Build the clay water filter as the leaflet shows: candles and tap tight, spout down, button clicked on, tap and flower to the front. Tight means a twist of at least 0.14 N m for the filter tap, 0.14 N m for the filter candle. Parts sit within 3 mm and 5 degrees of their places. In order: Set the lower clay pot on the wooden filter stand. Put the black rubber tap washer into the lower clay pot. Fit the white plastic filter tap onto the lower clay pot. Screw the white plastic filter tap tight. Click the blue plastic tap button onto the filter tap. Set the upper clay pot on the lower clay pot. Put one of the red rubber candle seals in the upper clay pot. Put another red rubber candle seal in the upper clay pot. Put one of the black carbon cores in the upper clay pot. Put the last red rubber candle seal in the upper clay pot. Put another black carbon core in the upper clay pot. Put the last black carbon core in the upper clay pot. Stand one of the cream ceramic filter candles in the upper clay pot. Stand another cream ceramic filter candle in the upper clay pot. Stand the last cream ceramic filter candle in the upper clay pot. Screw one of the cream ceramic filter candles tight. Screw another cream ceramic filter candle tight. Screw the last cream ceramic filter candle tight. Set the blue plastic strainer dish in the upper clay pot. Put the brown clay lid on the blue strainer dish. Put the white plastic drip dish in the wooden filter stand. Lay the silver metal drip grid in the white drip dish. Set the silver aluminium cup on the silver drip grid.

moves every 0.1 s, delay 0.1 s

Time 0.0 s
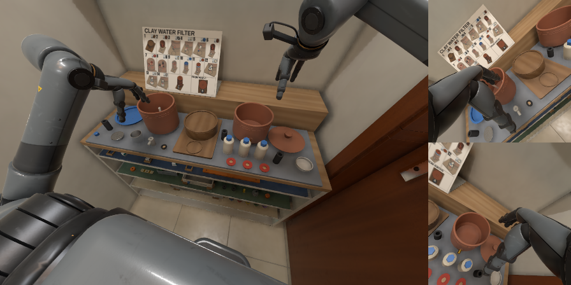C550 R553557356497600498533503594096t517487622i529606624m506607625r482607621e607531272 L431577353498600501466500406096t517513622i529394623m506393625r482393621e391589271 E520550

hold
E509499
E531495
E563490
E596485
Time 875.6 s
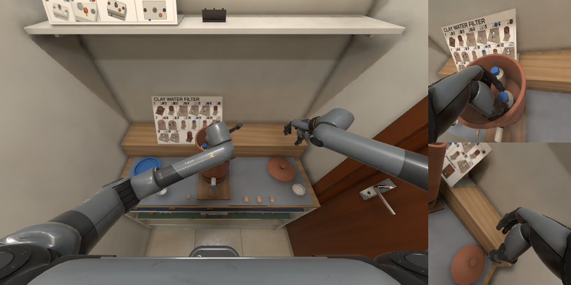C550 R594627364508600501472501596052t517512624i527581625m506581624r487541566e627560257 L510637359531595502554484417012t516475623i525435625m506456574r487460566e434605285 E500550

Lt501490498i499508498
Lt501490498i499508498m500500497r500499498
L500501500499502500500t501488498i499509498m500500497r500499498
L500501501499507500500t502487497i499510497r500499498
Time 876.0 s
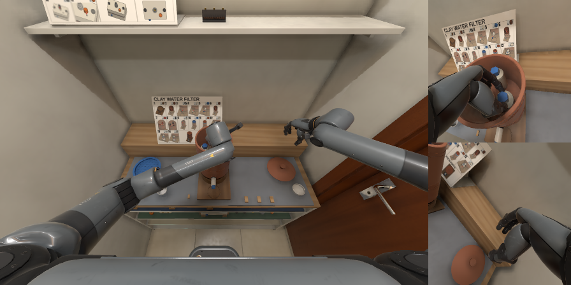C550 R594627364508600501472501596052t517512624i527581625m506581624r487541566e627560258 L510636359531595502553485417011t516474623i525436624m506456570r487459563e433605285 E500550

L499501501499511500500t502486497i499511497m500500498
L500501501499514500500t502485496i499513496r500500498
L500501502499517500500t502484496i499514496m500500498
L499501502499518499500t503483495i499515495
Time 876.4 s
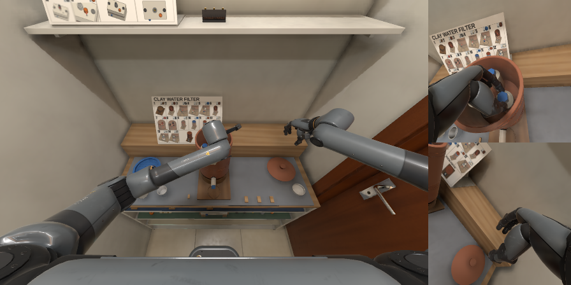C550 R594627364508600501472501596052t517512624i527581625m506581624r487541566e627560258 L510636359530595495535485408010t515473623i525437625m506456568r487459560e429603286 E500550

L499502501500517499500t503482495i499515494e486492502
L500502501500517500500t504480494i499516494m500500499r500499499
L500501501499517500500
L500501502499517500500t504479493i499518493m500499499r500499499
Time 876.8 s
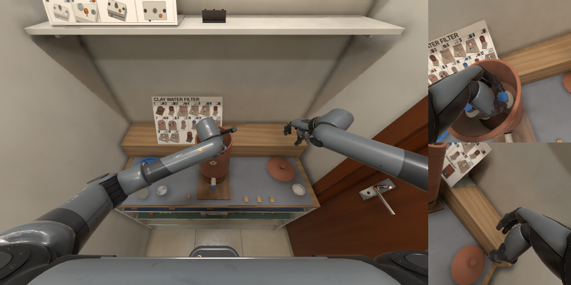C550 R594628364508600501472501596052t517512624i527581625m506581624r487541566e627560258 L510637360528595489510485402009t516473623i525438624m506456567r487458559e424600287 E500550

L500501502499515500500t503478493m500499499r500500499
L500501501499512500500t503477493i498519492
L500501501499508500500t503476492i498520492m500500499r500500499
Lt503475492i498521491m500500498
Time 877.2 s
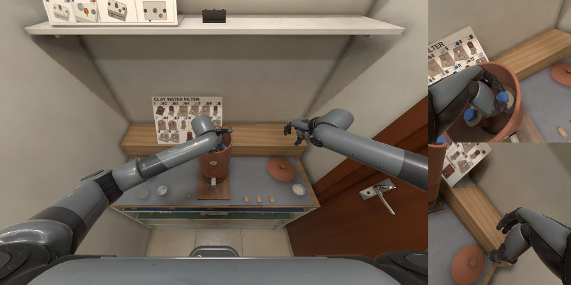C550 R594628364508600501472501596052t517512624i527581625m506581624r487541566e627560258 L511637360525595484493485401010t516473623i525438624m506455566r487458558e422598288 E500550

Lt503474491i498522491r500499499
hold
hold
L500502501499505500500
L500502501499510500500
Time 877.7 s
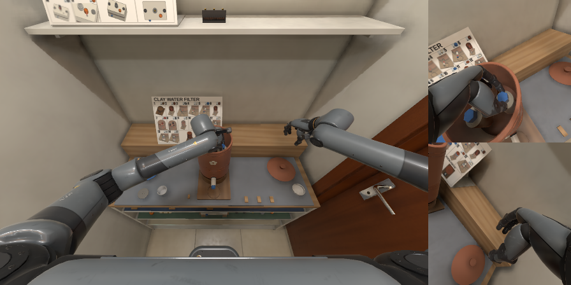C550 R594628364508600501472501596052t517512624i527581625m506581624r487541566e627560258 L511637360525595483489485402009t515473624i525439624m506455564r486457558e422598288 E500550

L500502501499512500500
L500502501499511500500
L500502501498507501500
hold
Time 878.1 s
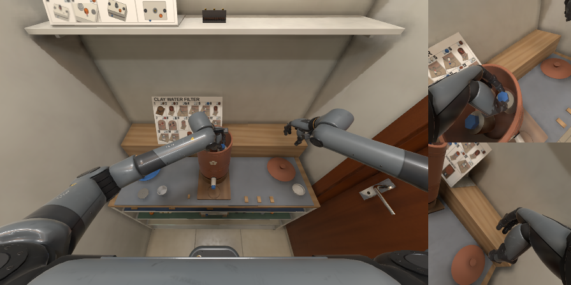C550 R594628364508600501472501596052t517512624i527581625m506581624r487541566e627560258 L511636360522595480476485404010t516473624i525439624m506455564r486457558e421596290 E500550

L500502500499501500500
hold
hold
L500502500499504501500
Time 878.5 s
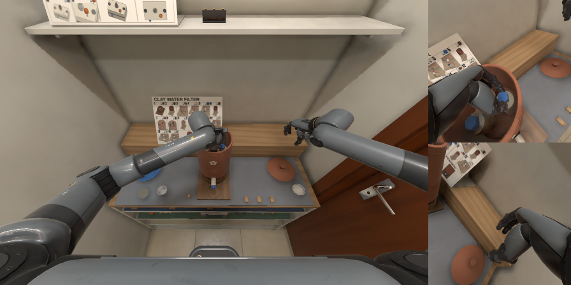C550 R594628364508600501472501596052t517512624i527581625m506581624r487541566e628560258 L511636360522595480475486404010t516473624i525439624m506455564r486457558e421596290 E500550

L500502500499508501500
L500502501499510500500
L500502501498509500500
L500501500498506500500t501473490m500500499r500500499
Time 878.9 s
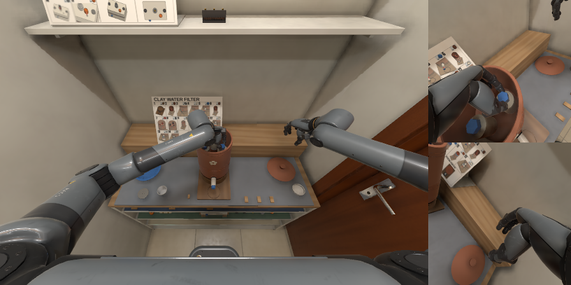C550 R594628364508600501472501596052t517512624i527581625m506581624r487541566e628560258 L511636360520595477464485408010t517473624i525439624m506455564r486457558e421594291 E500550

hold
hold
hold
L500502500499504501500
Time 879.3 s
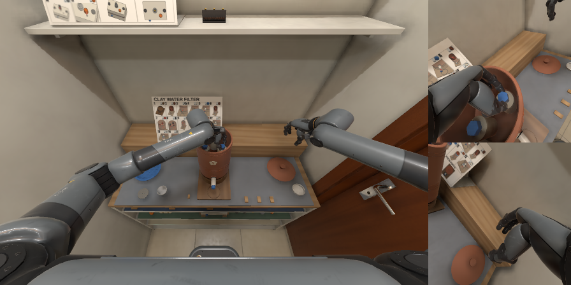C550 R594628364508600501472501596052t517512624i527581625m506581624r487541566e627560258 L511636360519595477463485408009t516473623i525439624m506455563r486457557e421594291 E500550

L500502501499507501500
L500502501499508501500
L500502500499507500500
hold
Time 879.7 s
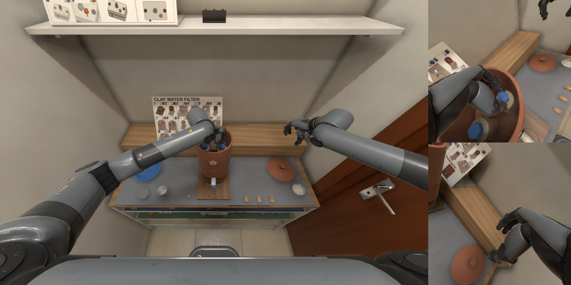C550 R594628364508600501472501596052t517512624i527581625m506581624r487541566e627560258 L511636360517595475454485412009t516473623i525439624m506455563r486457557e421592292 E500550

L500502500499502500500
hold
hold
L500502500499504501500
L500502500499506501500
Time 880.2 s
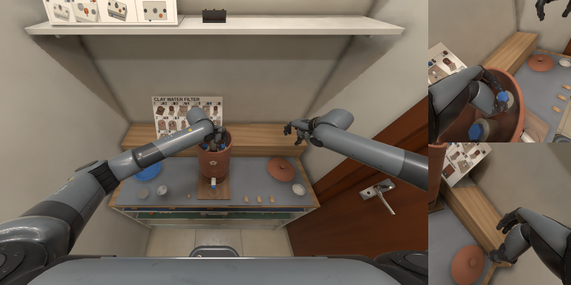C550 R594628364508600501472501596052t517512624i527581625m506581624r487541566e628560258 L511636360517595475453485413009t516473623i525439624m506455563r486457557e421592293 E500550

L500502500499507500500
L500502500499507500500
hold
Lt499473491i499520492
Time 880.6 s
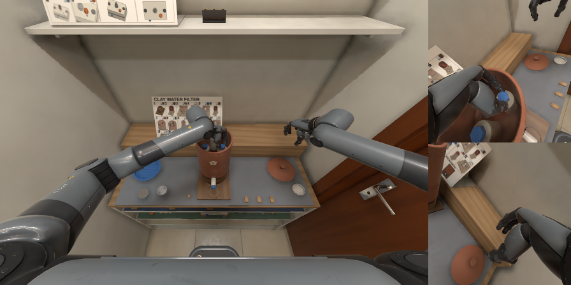C550 R594628364508600501472501596052t517512624i527581625m506581624r487541566e628560258 L511637360514595474446485417009t518473624i525439624m506455563r486457557e421591293 E500550

hold
hold
L500502500499503501500
L500502500499505501500t498472490
L500502500499506500500
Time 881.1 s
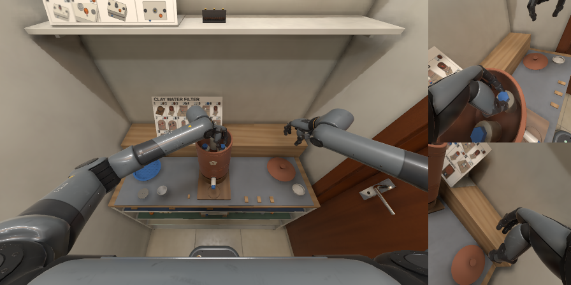C550 R594628364508600501472501596052t517512624i527581625m506581624r487541566e628560258 L511637360513595473445485418010t518473624i525439624m506455563r486457557e422591294 E500550

L501502500499506500500
hold
L500502499500503500500
hold
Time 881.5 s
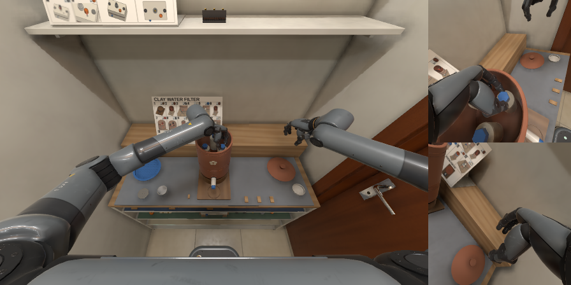C550 R594628364508600501472501596052t517512624i527581625m506581624r487541566e628560258 L511636360512595472441485421010t518473624i525439624m506455563r486457557e422590294 E500550

Lt497473490
hold
hold
hold
hold
hold
hold
hold
hold
Lt496473490i499519492
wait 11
Lt498475491i499518493
Lt498487496i500509497
Lt500501500i500500501
Li500499500
Lt500501500i500498500
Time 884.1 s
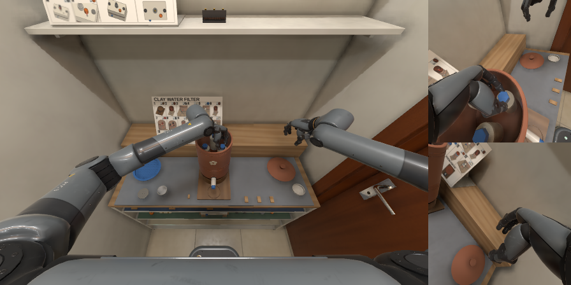C550 R594628364508600501472501596052t517512624i527581625m506581624r487541566e628560258 L511636360512595473440485421012t516475624i525439624m506455563r486457557e422590294 E500550

Lt500501500i500497500
Lt500502500i500497500
Lt500504500i500493501m500501505r500502504
Lt501502500i501492501m500502507r500502506
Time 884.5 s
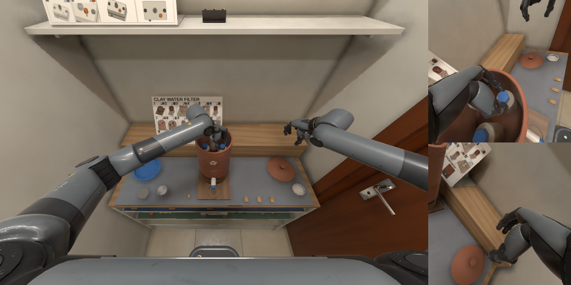C550 R594628364508600501472501596052t517512624i527581625m506581624r487541566e627560258 L511637360512595472440485422016t516478624i525435624m506456564r487458557e422590294 E500550

Lt501500500i501492501m500502508r500502507
Li500496501m500500506r500501506
Li500501500m500499505
hold
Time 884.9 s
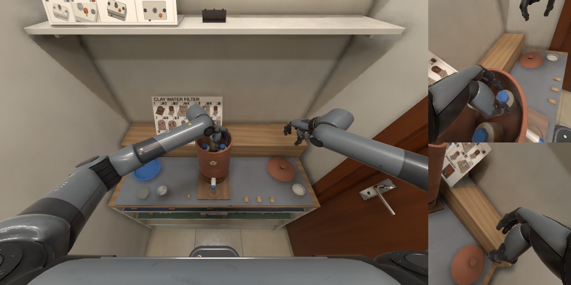C550 R594628364508600501472501596052t517512624i527581625m506581624r487541566e627560257 L511637360512595472439485422019t517478624i526428625m506457573r487460565e422590294 E500550

Lr500500501
Li500501500r500500501
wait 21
L500498500
L500496500
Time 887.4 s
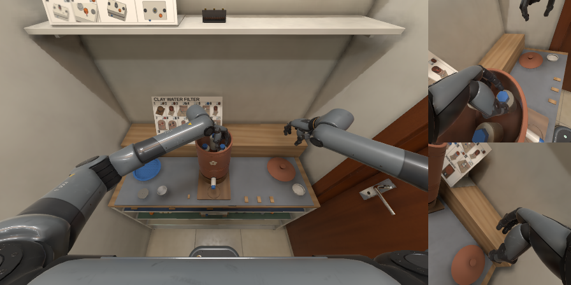C550 R594628364508600501472501596052t517512624i527581625m506581624r487541566e628560258 L511637360512595472439485422018t517478624i526430625m506456575r487460567e422590294 E500550

L499492500
L499489500e496493503
L499485499
L498482499501499501500
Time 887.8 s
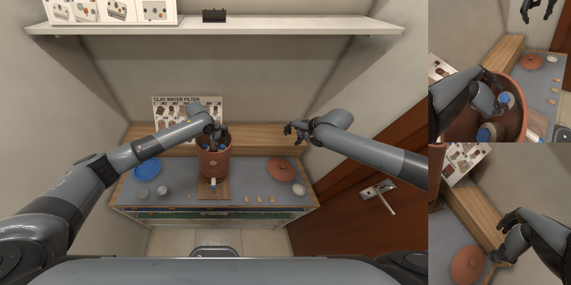C550 R594628364508600501472501596052t517512624i527581625m506581624r487541566e627560258 L511632359512595472439485422018t517478624i526430625m506456575r487460567e421588295 E500550

L495479499503499502500
L492478498504499502500
L488480496505498503500
L482483496506497504500
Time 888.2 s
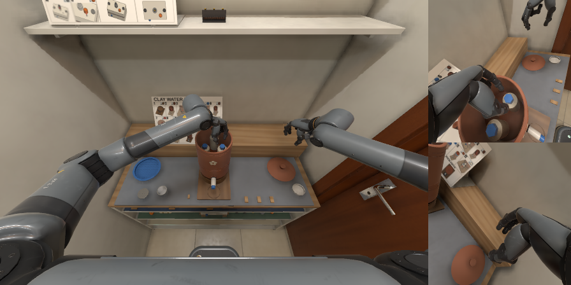C550 R594628364508600501472501596052t517512624i527581625m506581624r487541566e627560257 L507623359509597479442487419018t517478624i526430625m506456575r487460567e416585295 E500550

L474487495506496504500
L468490495506496503500
L461494495505497503500
L456497495504496503500
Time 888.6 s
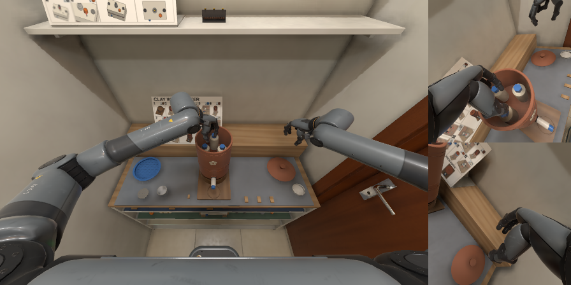C550 R594628364508600501472501596052t517512624i527581625m506581624r487541566e627560258 L493619357505599488447492415018t517478624i526430625m506456575r487460567e405583288 E500550

L454498495504496503500
L455498494504496503500
L454499494504496503500
L454500495504496503500e472485471
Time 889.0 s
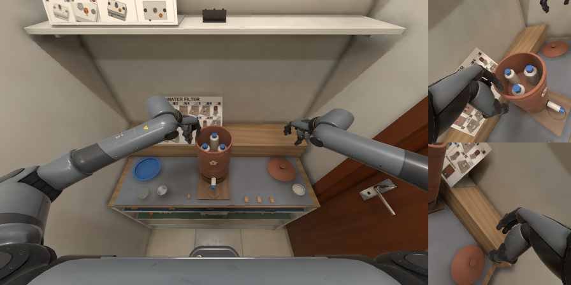C550 R594628364508600501472501596052t517512624i527581625m506581624r487541566e628560258 L473618355501600495453496412018t517478624i526430625m506456575r487460567e392580276 E500550

L453503496503495503500e475484471
L453506496502494502500e478485470
L452510497502493501500e481486470
L452512497501492501500
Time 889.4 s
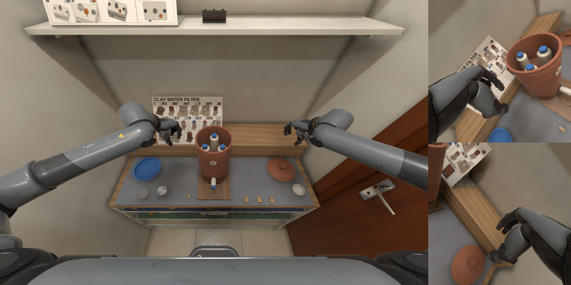C550 R594628364508600501472501596052t517512624i527581625m506581624r487541566e628560258 L452621353498600499462499408018t517478624i526430625m506456575r487460567e382573263 E500550

L452515497500492501500
L453516497500491500500
L452517497500491500500
L452519498500491500500
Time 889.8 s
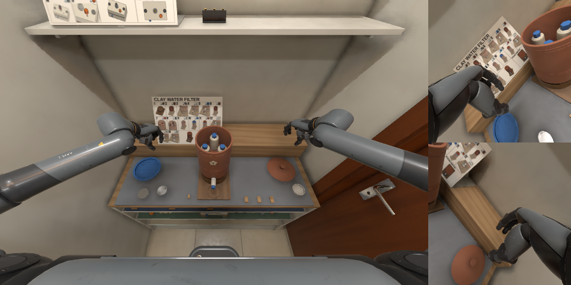C550 R594628364508600501472501596052t517512624i527581625m506581624r487541566e627560258 L430628351498600499474499403018t517478624i526430625m506456575r487460567e377567252 E500550

L454519498500492500500
L457520498500493501500
L461521498500493501500
L464522498500493500500
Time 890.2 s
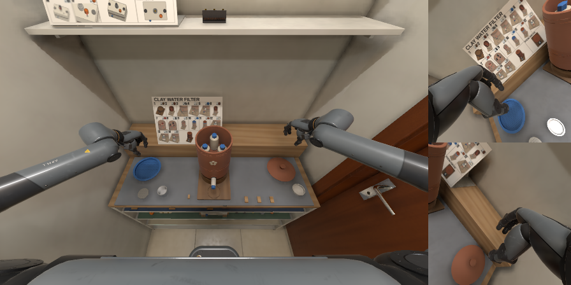C550 R594628364508600501472501596052t517512624i527581625m506581624r487541566e628560258 L411637351498600499486499401018t517478624i526430625m506456575r487460567e376565246 E500550

L468523498500494500500
L471525497500495500500
L472525498500495500500
L474525498500495501500
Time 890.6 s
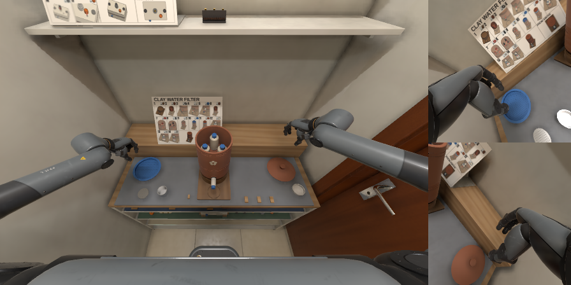C550 R594628364508600501472501596052t517512624i527581625m506581624r487541566e628560258 L398647350499600499494499400018t517478624i526430625m506456575r487460567e376568243 E500550

L479521498500496501500
L484516499500497500500
L488510499500498500500e500502501
L493506499e500500501
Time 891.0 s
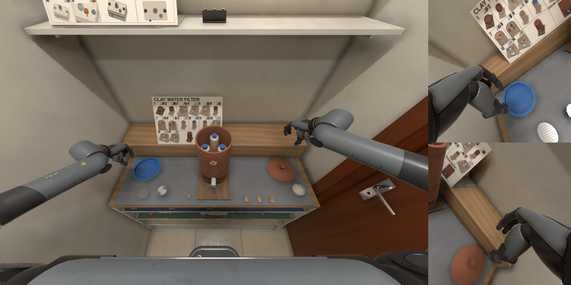C550 R594628364508600501472501596052t517512624i527581625m506581624r487541566e628560258 L390654349499600498499498400018t517478624i526430625m506456575r487460567e377571243 E500550

L497503500e500501500
Le500501500
hold
hold
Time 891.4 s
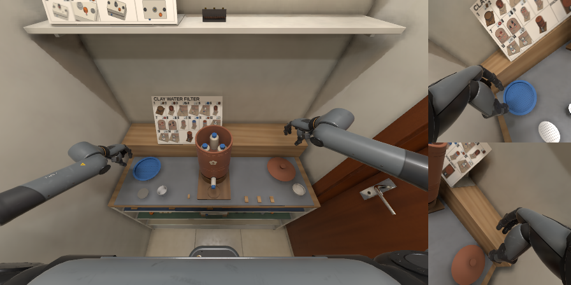C550 R594627364508600501472501596052t517512624i527581625m506581624r487541566e628560258 L389655349498600498499498400018t517478624i526430625m506456575r487460567e377571243 E500550

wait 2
Lt500501500i500498501m500500501
Lt500508501i501490502m500499512
Lt500521501i502477501m500490531
Lt500528499i503473499m500462546
Lt500527497i502475497m500440537
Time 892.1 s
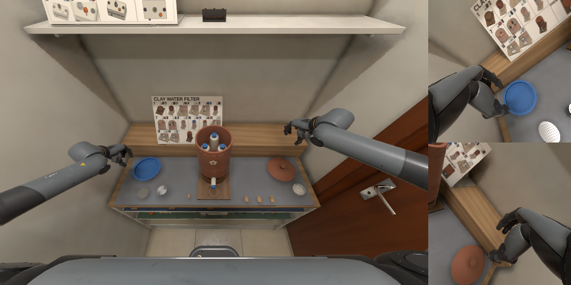C550 R594627364508600501472501596052t517512624i527581625m506581624r487541566e628560258 L389655349498600498499498400041t517491625i527414627m506453597r487460567e377571243 E500550

Li502485497m500455519
Lm500473501
Lm500488498
Lm500492499
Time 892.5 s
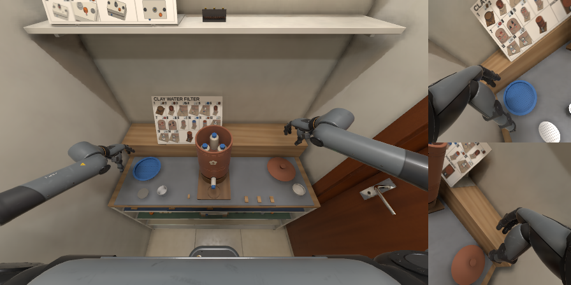C550 R594627364508600501472501596052t517512624i527581625m506581624r487541566e628560258 L389655349498600498499498400096t517512622i529394624m506399625r487460567e377571243 E500550

R500501500 L499501500500499500500
R500506500e500503501 L499506500e500506500
R500513500e500510501 L500512500e500512500
R500518500e500518500 L501518500e500518499
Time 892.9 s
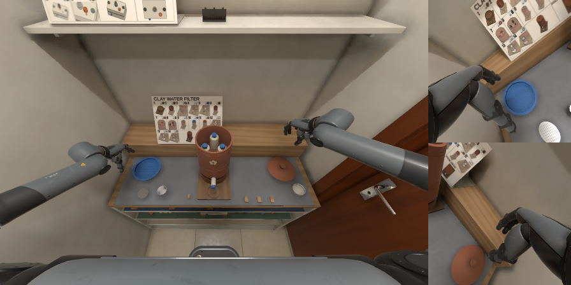C550 R594628364508600501472501596052t517512624i527581625m506581624r487541566e628560258 L389655349498600498500498400096t517513622i529395624m506393624r487460567e377572244 E500550

R500523500e500523500 L500523500e501522500
R500525499e500523500 L500525500e501523500
R500523500e500522500 L500523500e501523500
R501521500e500520500 L500521500e500521500
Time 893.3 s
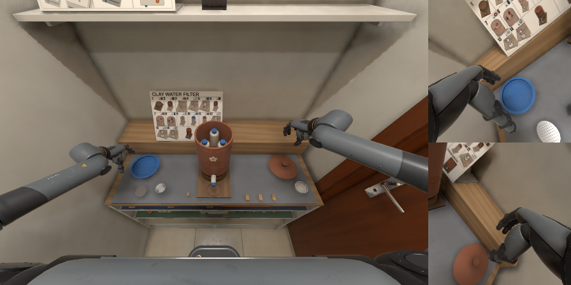C550 R594629364508600501472501596052t517512624i527581625m506581624r487541566e627562258 L389657349498600498500498400096t517513622i529395624m506393624r487460567e377574244 E500550

R501520500e500520500 L500520499e500520500
R500518500e500519500 L500518500e500519499
R500518500e500518500 L500518500e500518500
R500519500e500519500 L500519500e500519500
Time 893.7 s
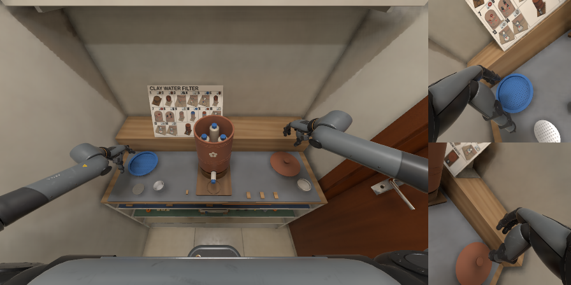C550 R594629364508600501472501596052t517512624i527581625m506581624r487541566e627561258 L389657349498600498500498400096t517513622i529395624m506393624r487460567e377574244 E500550

R500519500e500519500 L500519500e500519500
R500518500e500518500 L500518500e500518500
R500517499e500518500 L500517500e499517500
R500519500e500520500 L500519500e500520499
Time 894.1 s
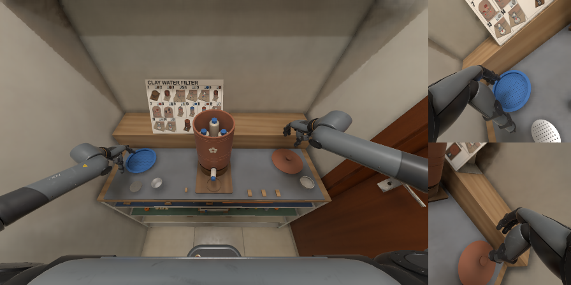C550 R594630364508600501472501596052t517512624i527581625m506581624r487541566e627561258 L389657349498600498500498400096t517513622i529395624m506393624r487460567e377574244 E500550

R500520500e500520500 L500520499e500520499
R500516500e500517500 L500516500e499516499
R500509500e501512499 L500509500e498511499
L500503500e499505499
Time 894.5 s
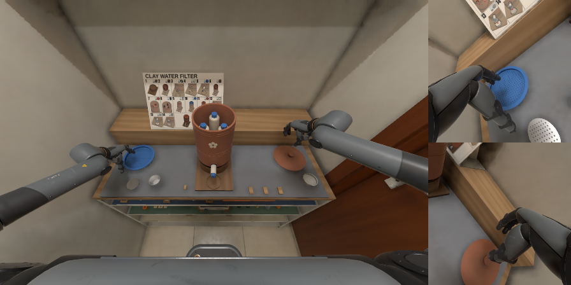C550 R594628364508600501472501596052t517512624i527581625m506581624r487541566e628560258 L389656349498600498500498400096t517513622i529395624m506393624r487460567e377572243 E500550

Le500501500
L500500500
hold
hold
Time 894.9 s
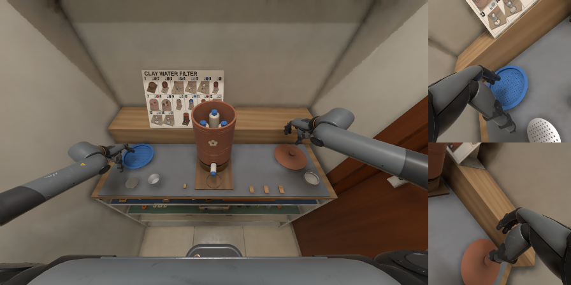C550 R594627364508600501472501596052t517512624i527581625m506581624r487541566e628559258 L389655349498600498500498400096t517513622i529395624m506393624r487460567e377571243 E500550

L500501500t500497501i500504501m500504500
L500502500t500491502i499510501m500510500
L500504500t500489501i499511500m500512500
L500506500t500489500i499509499m500512500
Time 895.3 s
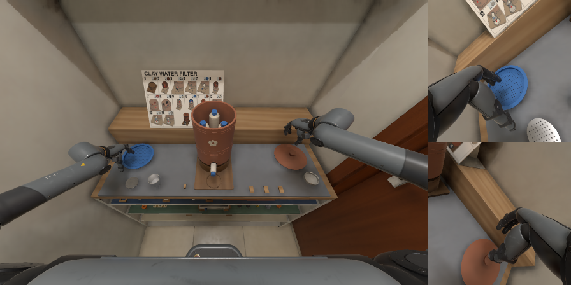C550 R594627364508600501472501596052t517512624i527581625m506581624r487541566e628559258 L389656349498600498500498400085t517505624i528405626m506402624r487460567e377572244 E500550

L500508500t500489500i499508499m500512500
L500510500t500488500i499511500m500512500
L500510500t500487500i499513500m500512500
L500510499t500489500i499512500m500512500
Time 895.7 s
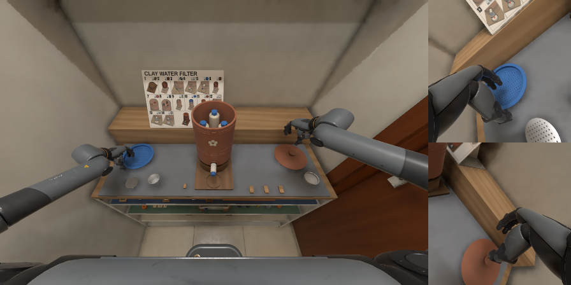C550 R594627364508600501472501596052t517512624i527581625m506581624r487541566e628559258 L389660349498600498500498400057t517491624i527418625m506416624r487460567e378575244 E500550

L500510500t500489500i499512500m500512500
L500511500t500490500i500505500m500505500
L500511500i500505500m500505500
L500511500t500498500i500502500m500503500
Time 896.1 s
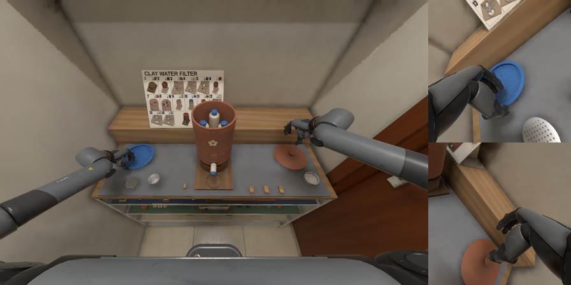C550 R594627364508600501472501596052t517512624i527581625m506581624r487541566e628559258 L389665349498600498500498400035t517479624i526427625m506426624r487460567e379578245 E500550

L500511500m500501500
L500511499t500494499i500504499m500504499r500500499
L500510499t500498500i500501500m500501500r500499500
L500510499t500494499i500503499m500503499r500500499
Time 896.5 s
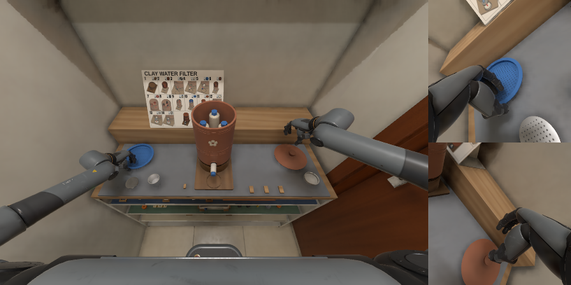C550 R594627364508600501472501596052t517512624i527581625m506581624r487541566e628559258 L389669349498600498500498400028t517475623i526431624m506430624r487460566e381582245 E500550

L500508500t500502501i500498501m500499501r500500501
L500506500t500502500
L500504501
L500503501
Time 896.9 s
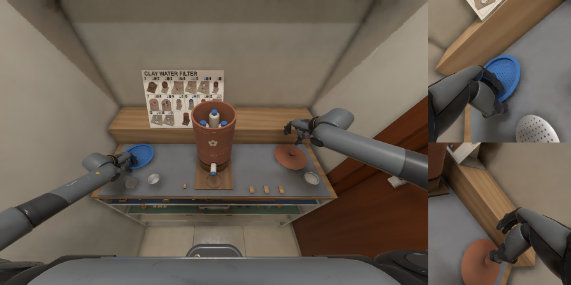C550 R594627364508600501472501596052t517512624i527581625m506581624r487541566e628559258 L389672349498600498500498400031t517477623i526429625m506430625r487460567e382584246 E500550

hold
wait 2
L500500499
L500501498t500498501i500505500m500503500
Lt500495500i499507499m500506499
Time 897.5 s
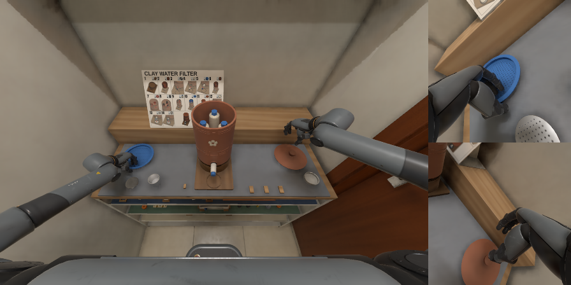C550 R594627364508600501472501596052t517512624i527581625m506581624r487541566e628559258 L389673349498600498500498400031t517477623i526429625m506429625r487460567e382584245 E500550

Li499507499
Lt500495500i499506500m500505500
Lt500496500m500504500
Lt500496500i500504500m500504500
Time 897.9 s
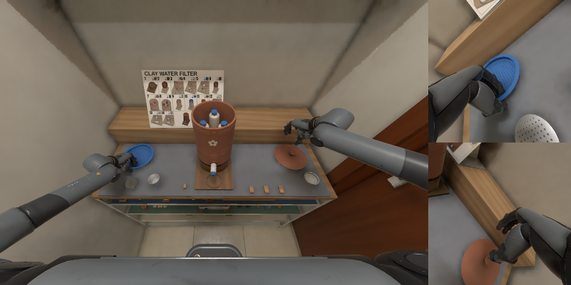C550 R594627364508600501472501596052t517512624i527581625m506581624r487541566e628559258 L389673349498600498500498400018t517472624i525437625m506436624r487460567e382584245 E500550

Lt500495500i499506500m500505500
Lt500495500i499506500m500505500
Lt500495500i500504500m500505500
Lt500497500i500500499m500505500
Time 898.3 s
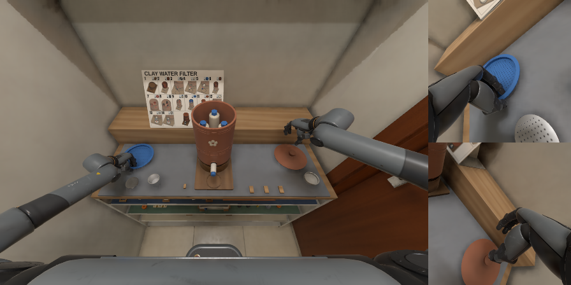C550 R594627364508600501472501596052t517512624i527581625m506581624r487541566e628559258 L389673349498600498500498400008t517467624i524442625m506442625r487460567e382584245 E500550

Lt500495498i500505498m500502499
Lt502485495i499510497m500506497r500500497
Lt503477491i499514495m500510494
Lt503475489i499515494m500511494r500500497
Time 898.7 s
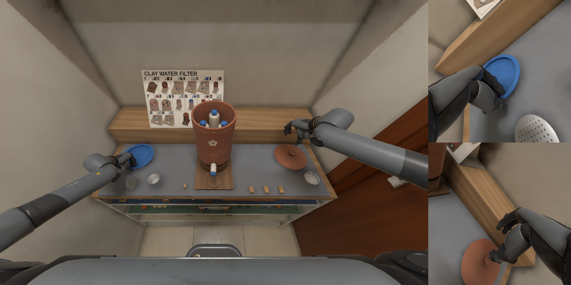C550 R594627364508600501472501596052t517512624i527581625m506581624r487541566e628559258 L389673349498600498500498400006t517465623i524444625m506443624r487460566e382584245 E500550

Lt503475489i499515494r500500497
Lt503479492i499511496m500507497r500500497
Lt503484494r500500497
Lt503483493m500507496r500500497
